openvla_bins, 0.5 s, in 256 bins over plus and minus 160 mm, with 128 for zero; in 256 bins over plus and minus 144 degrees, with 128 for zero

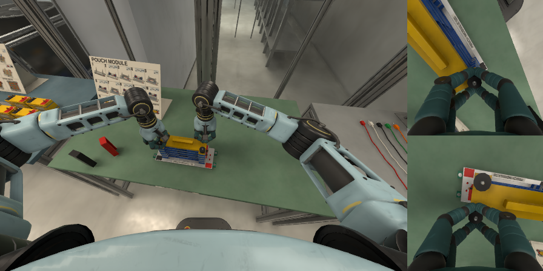R 6 8 589, 0 58 82, -100 0 0, 0, tips 19 -5 131, 19 7 131, -19 7 131, -19 -5 130. L -187 33 571, 0 58 82, -66 61 -43, 0, tips 19 5 130, 19 -7 131, -19 -5 130, -19 7 130. Base. Head 0 54. Camera 622, 0 -58 -82

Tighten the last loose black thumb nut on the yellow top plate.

128 128 128 128 128 128 29 129 119 130 128 140 132 128 139 131 128 118 131 128 128 128 128 128 128 25 128 136 130 128 117 131 128 115 131 128 138 131 128 128 128 128 128
